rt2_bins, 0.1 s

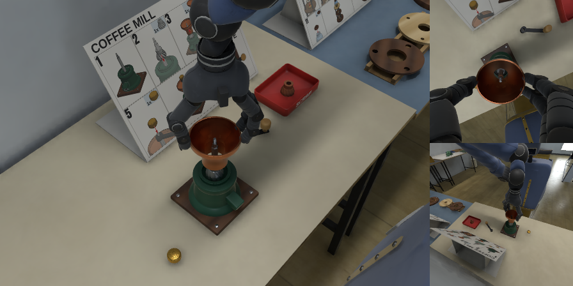R 502 28 214, 0 0 -100, -50 -87 0, 90, tips 0 -60 176, 15 53 178, -15 53 178. Camera 103 434 873, 45 -45 -77, -71 -70 0

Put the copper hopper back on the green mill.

0 128 128 123 128 128 128 129 128 128 128 128 128 128 128 128 128
